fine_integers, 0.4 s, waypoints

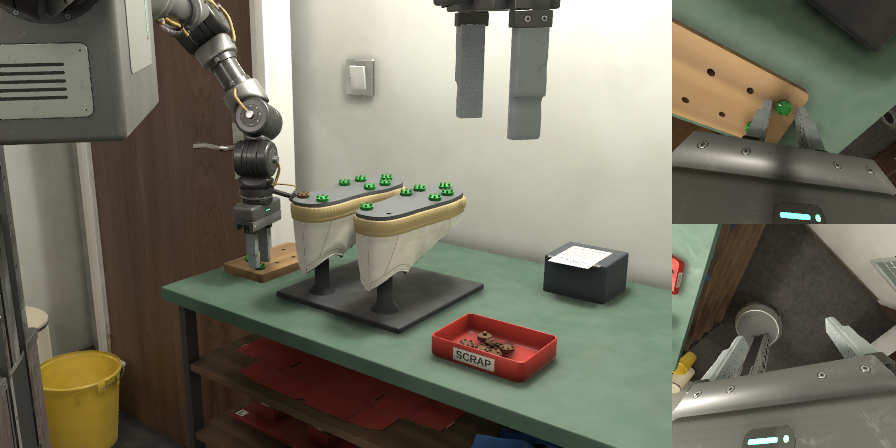R 437 -408 440, 0 0 -100, 0 -100 0, 110. L 276 509 40, -1 0 -100, -55 -84 1, 34. Camera 245 -949 508, 13 96 -26, 99 -13 -2
43689,-40822,44032,-31410,11,7,11000,27580,50892,3957,30057,-9008,-85,3394

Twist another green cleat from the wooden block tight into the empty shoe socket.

43704,-40827,44029,-31411,11,7,11000,27592,50917,3159,30063,-9010,-72,3394
